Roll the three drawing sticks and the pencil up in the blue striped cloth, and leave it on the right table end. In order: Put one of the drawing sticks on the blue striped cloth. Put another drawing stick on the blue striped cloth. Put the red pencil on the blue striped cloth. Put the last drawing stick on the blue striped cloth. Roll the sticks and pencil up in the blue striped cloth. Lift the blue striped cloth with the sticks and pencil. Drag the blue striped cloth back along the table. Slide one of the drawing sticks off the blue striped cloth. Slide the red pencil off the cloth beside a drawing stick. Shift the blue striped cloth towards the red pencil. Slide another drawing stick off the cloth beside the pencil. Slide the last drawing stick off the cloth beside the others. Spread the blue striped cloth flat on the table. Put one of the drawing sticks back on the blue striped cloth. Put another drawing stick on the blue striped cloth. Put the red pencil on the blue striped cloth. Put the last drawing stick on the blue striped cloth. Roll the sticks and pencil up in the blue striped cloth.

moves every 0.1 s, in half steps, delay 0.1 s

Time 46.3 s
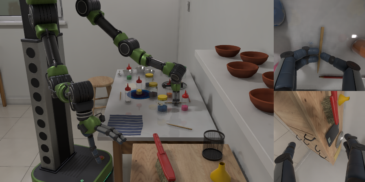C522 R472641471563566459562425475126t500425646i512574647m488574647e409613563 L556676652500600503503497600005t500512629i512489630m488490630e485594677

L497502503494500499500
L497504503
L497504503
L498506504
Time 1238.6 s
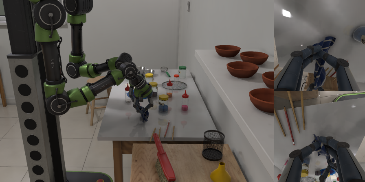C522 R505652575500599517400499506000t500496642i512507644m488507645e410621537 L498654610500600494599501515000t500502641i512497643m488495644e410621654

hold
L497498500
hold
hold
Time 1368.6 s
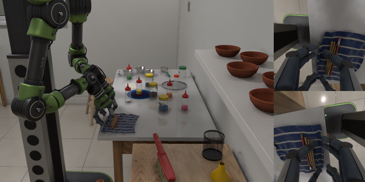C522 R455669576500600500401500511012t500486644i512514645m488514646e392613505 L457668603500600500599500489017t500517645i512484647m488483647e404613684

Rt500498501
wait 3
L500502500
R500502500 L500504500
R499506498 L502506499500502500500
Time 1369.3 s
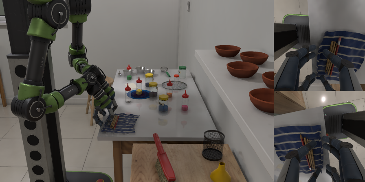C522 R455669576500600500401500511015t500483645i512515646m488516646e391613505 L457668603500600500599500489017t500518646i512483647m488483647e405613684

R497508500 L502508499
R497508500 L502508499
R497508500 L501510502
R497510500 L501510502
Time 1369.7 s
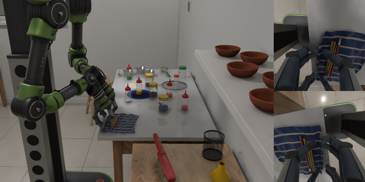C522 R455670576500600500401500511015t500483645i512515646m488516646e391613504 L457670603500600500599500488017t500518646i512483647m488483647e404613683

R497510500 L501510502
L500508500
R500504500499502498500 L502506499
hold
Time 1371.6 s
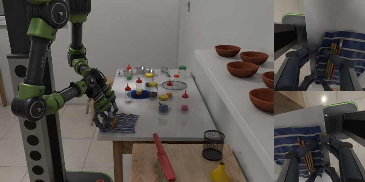C522 R455673576501600500401501512015t500484645i512515646m488516646e392613504 L458673603500600500599500488016t500517645i512484647m488483647e404613683

Rt500501500i500499500m500499500 Lt500499500
Rt500505499i500496499m500496499 L500504500t500495498i500505498m500505498
Rt500509497i500493498m500493498 Lt500490496i500509497m500508497
Rt500509497i500493498m500493498 Lt500489496i500510497m500509497
Rt500503499i500497499m500497499 Lt500493497i500506498
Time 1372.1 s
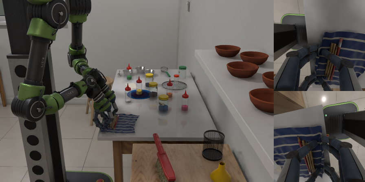C522 R454673576501600500401501512008t500488644i512512645m488513645e392613504 L458673603500600500599500488008t500513643i512488645m488487645e404613683

Rt500498501i500500501m500501501 L500500500t500497500
Rt500496502i500502501 L500502500t500501502i500500501m500501501
R498504501t500496502 L500504500t500503502i500498501m500498501
Ri500503501m500502501 L500506500t500503502i500498502m500498502
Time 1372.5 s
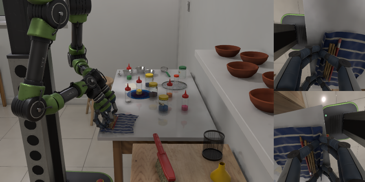C522 R454674575501600500401501512002t500490643i512509645m488510645e392613504 L458674603500600500599500488000t500507642i512493644m488493644e404613683

Lt500504502m500497502
R500504500t500497501m500503501 Li500497502
L498506501t500505503
Rt500500501i500500501m500500501 L498504501m500496502
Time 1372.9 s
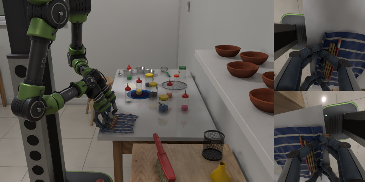C522 R454673576501600499401501512003t500490644i512510645m488510645e392613504 L458674603500600500599500488000t500507643i512493644m488493644e404613683

Rt500502500i500498500m500499500 Lt500505503i500496502
Rt500506498i500495499m500495499 Lt500503501i500498501m500498501
Rt500510496i500492497m500492497 Lt500499500i500501500m500501500
Rt500515492i500487494m500487494 L500504500t500493497i500506498m500506498
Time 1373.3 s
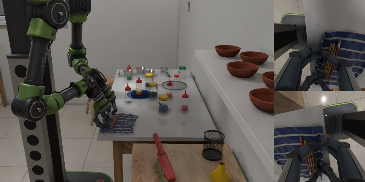C522 R454673576501600500401501512000t500492643i512508645m488509645e392613504 L458673603501600500599499488000t500509644i512492645m488491645e404613683

Rt500514492i500488494m500488494 Lt500486493i500512495m500512495
Rt500514492i500488495m500487495 Lt500484491i500514494m500514494
Lt500485492
R500502500 L498504501
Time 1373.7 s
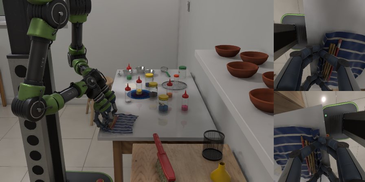C522 R454674576501600500401501512000t500495642i512505644m488506644e392613504 L458674603500600500599500488000t500505642i512494644m488495644e404613683

R500504500
Lt500485492i500513494m500512494
hold
hold
hold
hold
hold
hold
hold
L501506502
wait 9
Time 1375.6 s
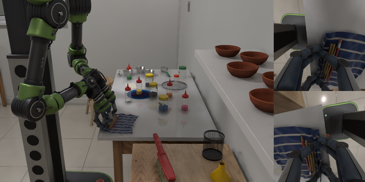C522 R454674576501600500401501512000t500495642i512505644m488506644e392613504 L458674603500600500599500488000t500505642i512495644m488495644e404613683

hold
hold
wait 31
R502502499 L500502500
R502498499500500503500 L503500500
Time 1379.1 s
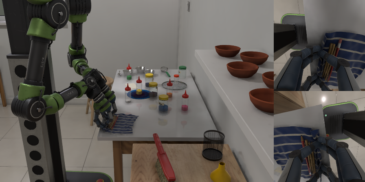C522 R454674576501600500401501512000t500495642i512505644m488506644e392613504 L458674603500600500599500488000t500505642i512495644m488495644e404613683

R503494500 L503496500501500502500
R503490500499498506500t500515492 L504492499500500503500
R506488501499498506500i500488494 L503486497499500506500
R506486501501498507500 L506484498499500506500
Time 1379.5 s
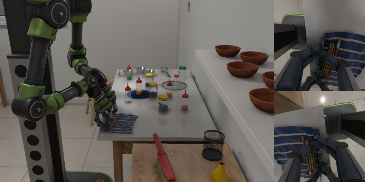C522 R455673576498600499401498511000t500495642i512505644m488506644e392613505 L458673603499600500599501488000t500505642i512495644m488495644e404613682

R507486499501500507500 L507486499501498507500
R507486499502500509500 L509488498499500508500
R507488499500500510500 L510488500500500510500
R507490499500500510500 L510490500500500510500
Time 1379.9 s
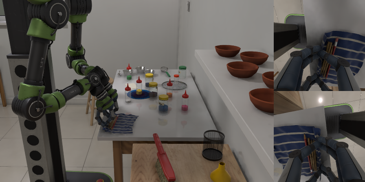C522 R456670575494600500401494511000t500495642i512505644m488506644e391614508 L460670602494600500599506488000t500505642i512495644m488495644e403614680

R508492501499500508500 L510492500500500510500
R510494500499500508500 L512494498499500508500
R510496500499500508500 L512496498499500508500
R510496500499500508500 L510496500501500507500
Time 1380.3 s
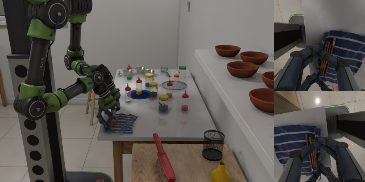C522 R457669575488599500401488511000t500495642i512505644m488506644e390615512 L462669602489599500599511488000t500505642i512495644m488495644e402615676

R509498498499500508500 L510496500501500507500
R509498498 L507496499501500507500
R506500498499500506500 L507498499
L504500499500500503500
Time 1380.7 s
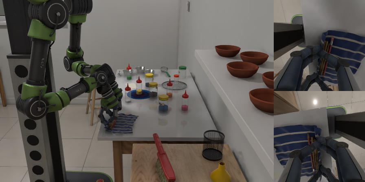C522 R459669575483599499402484511000t500495642i512505644m488506644e391616516 L463668602484599500598516488000t500505642i512495644m488495644e402616672

hold
R500498500
hold
hold
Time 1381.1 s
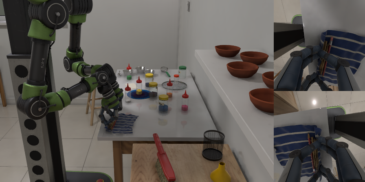C522 R459669575482598499402482511000t500495642i512505644m488506644e391617517 L464668602483599500598517488000t500505642i512495644m488495644e402617671

hold
hold
hold
hold
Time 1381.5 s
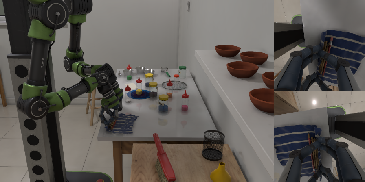C522 R459668575482598499402482511000t500495642i512505644m488506644e391617517 L464668602483599500598517488000t500505642i512495644m488495644e402617671

hold
hold
hold
hold
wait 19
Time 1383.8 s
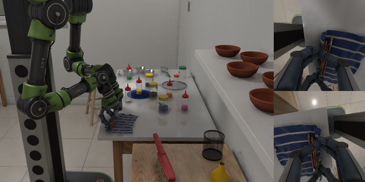C522 R459668575482598499402482511000t500495642i512505644m488506644e391617517 L464669602483599500598517488000t500505642i512495644m488495644e402617671

hold
hold
hold
hold
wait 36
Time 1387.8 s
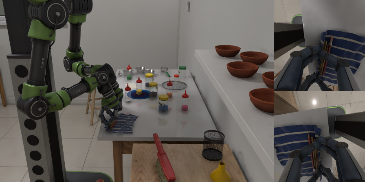C522 R459668575482598499402482511000t500495642i512505644m488506644e391617517 L464669602483599500598517488000t500504642i512495644m488495644e402617671

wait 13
L500498500501500502500
R500500500500500503500 L502498499500500503500
R503500500499500506500 L504498499499500506500
R504498499501500507500 L506500501499500508500
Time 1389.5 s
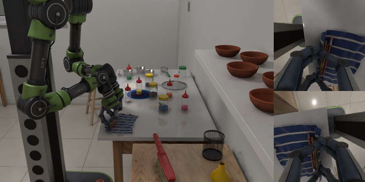C522 R459668575481598499402482511000t500495642i512505644m488506644e391617517 L464668602482598500598518488000t500504642i512495644m488495644e402617671

R507498499500500510500 L508500501500500513500
R507500499500500510500 L513500503501500514500
R509500498500500513500 L516500500501500517500
R509500498500500513500 L514500499501500517500
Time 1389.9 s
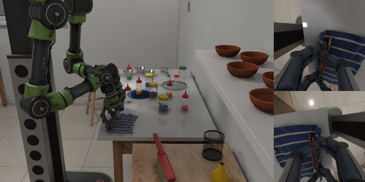C522 R461668575476597500404476511000t500495642i512505644m488506644e392618520 L465668602475597500596525488000t500504642i512495644m488495644e403618667

R510500500500500513500 L514500499500500518500
R510500500500500513500 L514500499501500517500
R510502500499500514500 L514500499501500517500
R509502498499500514500 L514504499501500517500
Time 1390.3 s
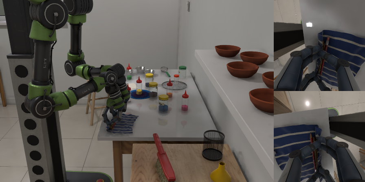C522 R462668575468595500406468511000t500495642i512505644m488506644e395619524 L468668602465593500593535489000t500504642i512495644m488495644e406619661

R509502498499500514500 L514506499500500518500
R507502499500500513500 L514508499500500518500
R507502499500500513500 L514506499500498516500
R507502499500500513500 L513504500500500516500
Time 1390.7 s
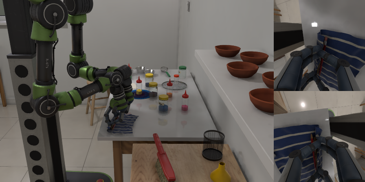C522 R464669575460592499409460511000t500495642i512505644m488506644e399620528 L470670602454589500588545489000t500504642i512495644m488495644e411621655

R507502499499500511500 L511504501500500513500
R504502499499500508500 L510502500499500511500
R502502499499500506500 L507502499499500508500
R500502500501500504500 L504502499499500506500
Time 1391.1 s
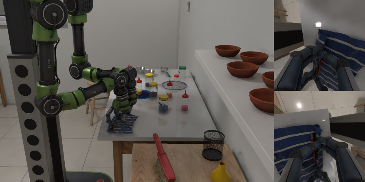C522 R465669574454589499412454511000t500495642i512505644m488506644e402621531 L472670601447585500584552489000t500504642i512495644m488495644e415621651

hold
hold
hold
hold
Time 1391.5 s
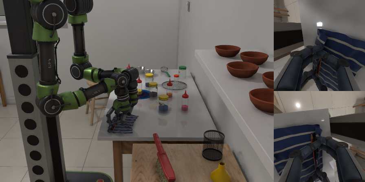C522 R465670575453588500412453511000t500495642i512505644m488506644e403621532 L473671601446584500583554489000t500504642i512495644m488495644e417621650

hold
L498498501
R497500500
L497498503
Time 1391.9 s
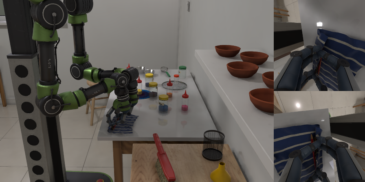C522 R465670575453588500412453511000t500495642i512505644m488506644e403621532 L473671601446584500583554489000t500504642i512495644m488495644e416621650

hold
R497498500
hold
hold
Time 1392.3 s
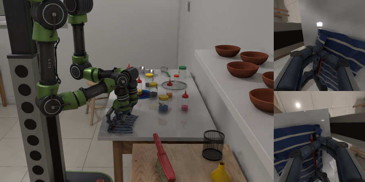C522 R465670575453588500412453511000t500495642i512505644m488506644e403621532 L473670602446584500583554489000t500504642i512495644m488495644e416621651

R497500500
hold
hold
hold
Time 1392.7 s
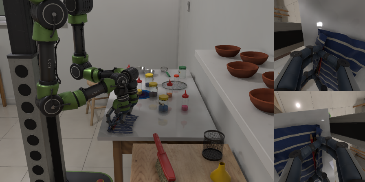C522 R465670575453588500412453511000t500495642i512505644m488506644e403621532 L473670602446584500583554489000t500504642i512495644m488495644e416621651

hold
hold
hold
hold
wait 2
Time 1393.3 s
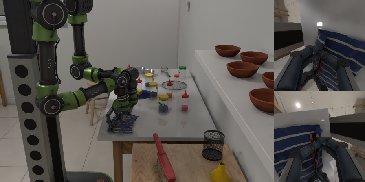C522 R465670575453588500412453511000t500495642i512505644m488506644e403621532 L473670602446584500583554489000t500504642i512495644m488495644e416621651

hold
hold
hold
hold
hold
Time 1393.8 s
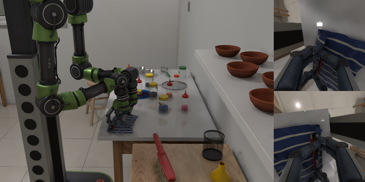C522 R465670575453588500412453511000t500495642i512505644m488506644e403621532 L473670602446584500583554489000t500504642i512495644m488495644e416621651

hold
hold
hold
hold
hold
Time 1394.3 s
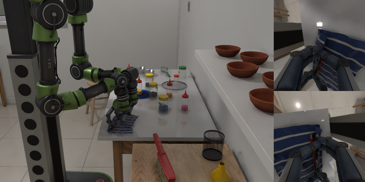C522 R465670575453588500412453511000t500495642i512505644m488506644e403621532 L473670602446584500583554489000t500504642i512495644m488495644e416621651

hold
hold
hold
hold
hold
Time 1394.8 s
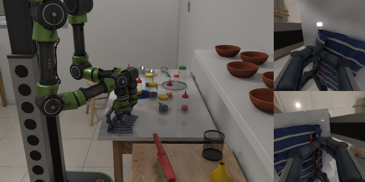C522 R465670575453588500412453511000t500495642i512505644m488506644e403621532 L473670602446584500583554489000t500504642i512495644m488495644e416621651

hold
hold
hold
hold
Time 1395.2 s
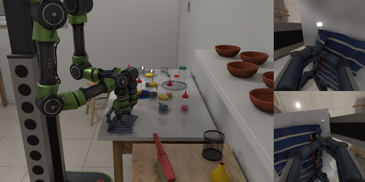C522 R465670575453588500412453511000t500495642i512505644m488506644e403621532 L473670602446584500583554489000t500504642i512495644m488495644e416621651

hold
hold
hold
hold
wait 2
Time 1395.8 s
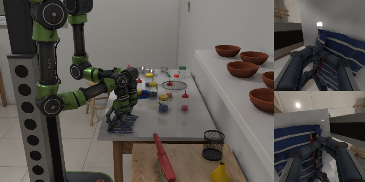C522 R465670575453588500412453511000t500495642i512505644m488506644e403621532 L473670602446584500583554489000t500504642i512495644m488495644e416621651

hold
hold
hold
hold
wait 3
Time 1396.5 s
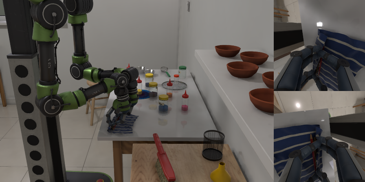C522 R465670575453588500412453511000t500495642i512505644m488506644e403621532 L473670602446584500583554489000t500504642i512495644m488495644e416621651

hold
hold
hold
hold
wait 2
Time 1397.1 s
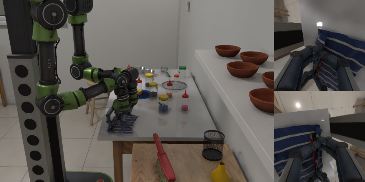C522 R465670575453588500412453511000t500495642i512505644m488506644e403621532 L473670602446584500583554489000t500504642i512495644m488495644e416621651

hold
hold
hold
hold
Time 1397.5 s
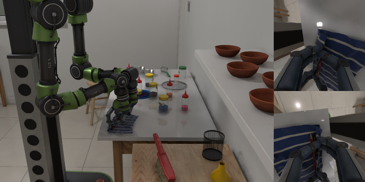C522 R465670575453588500412453511000t500495642i512505644m488506644e403621532 L473670602446584500583554489000t500504642i512495644m488495644e416621651

hold
hold
hold
hold
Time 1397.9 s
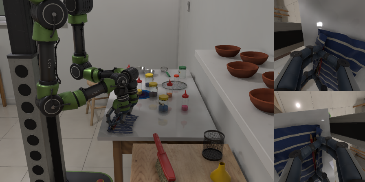C522 R465670575453588500412453511000t500495642i512505644m488506644e403621532 L473670602446584500583554489000t500504642i512495644m488495644e416621651

hold
hold
hold
hold
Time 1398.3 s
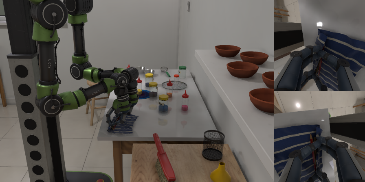C522 R465670575453588500412453511000t500495642i512505644m488506644e403621532 L473670602446584500583554489000t500504642i512495644m488495644e416621651

hold
hold
hold
hold
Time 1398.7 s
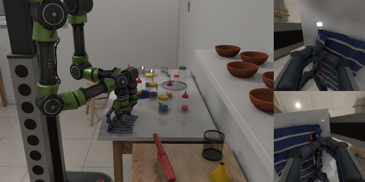C522 R465670575453588500412453511000t500495642i512505644m488506644e403621532 L473670602446584500583554489000t500504642i512495644m488495644e416621651

hold
hold
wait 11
R499498498499500493500t500513493i500489495m500489495
R502498499499500486500t500505497i500496498m500496498
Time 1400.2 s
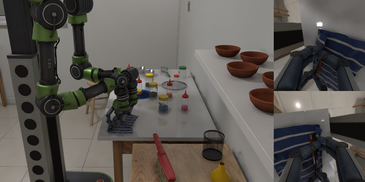C522 R465670575453588500412453511000t500495642i512505644m488506644e403621532 L473670602446584500583554489000t500504642i512495644m488495644e416621651

R502496499499500480500t500495502i500505501m500504501
R502496499499500477500t500489503i500510502m500509502
R502496499501500476500t500488504i500511503m500510503
R502496499501500476500m500508502
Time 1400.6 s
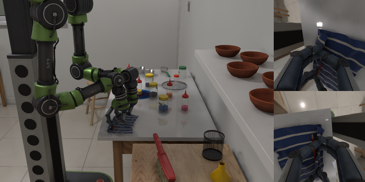C522 R466670574462592499408462511000t500491643i512508645m488509645e399620529 L473670602446584500583554489000t500504642i512495644m488495644e416621651

R502498499501500476500t500496501i500504501
R502498499501500476500i500502500m500502500
R502498499499500477500
R503498500501500479500
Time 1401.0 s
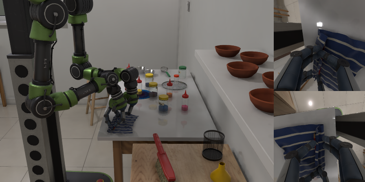C522 R466669574475597499404476511017t500482646i512516647m488516647e395619524 L473670602446584500583554489000t500504642i512495644m488495644e416621651

R502498499
R500498500499500493500
hold
hold
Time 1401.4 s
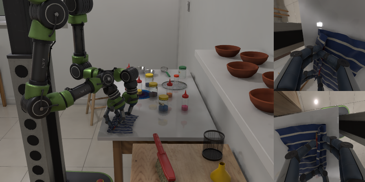C522 R467669574485599500402485511017t500482646i512516647m488517647e392618521 L473670602446584500583554489000t500504642i512495644m488495644e416621651

hold
hold
hold
hold
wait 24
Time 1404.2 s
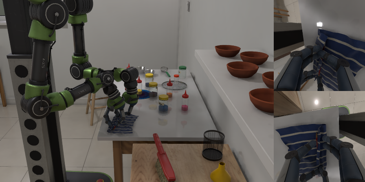C522 R467669574485599499402485511017t500482646i512516647m488517647e393618521 L473670602446584500583554489000t500504642i512495644m488495644e416621651

hold
hold
hold
hold
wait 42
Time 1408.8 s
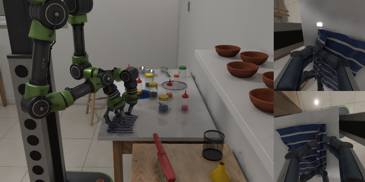C522 R467669574485599499402485511017t500482646i512516647m488517647e393618521 L473670602446584500583554489000t500504642i512495644m488495644e416621651

hold
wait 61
R499500498502500499500 L499500498
R499500498500500497500
R497500497502500496500 L502500499501500502500
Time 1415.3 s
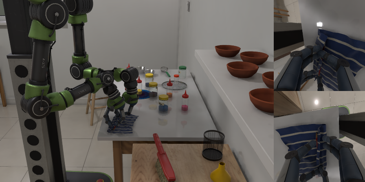C522 R467669574485599499402485511017t500482646i512516647m488517647e392618521 L473670602446584500583554489000t500504642i512495644m488495644e416621651

R496498495501500494500
R496498493501502494500 L503500500500500503500
R496500493499502493500 L502500499
R495500491499500493500 L503500497
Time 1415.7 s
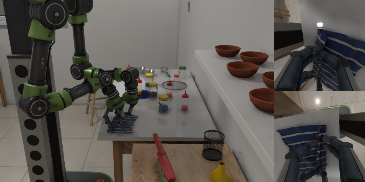C522 R467669573488599500401488511017t500482646i512516647m488517647e391617520 L473671601445583500583555489000t500504642i512495644m488495644e417621650

R495500491501500492500 L503500497500500503500
R497500490501500492500 L504500499
R500500490500500490500 L504500499500500503500
R500500490500500490500
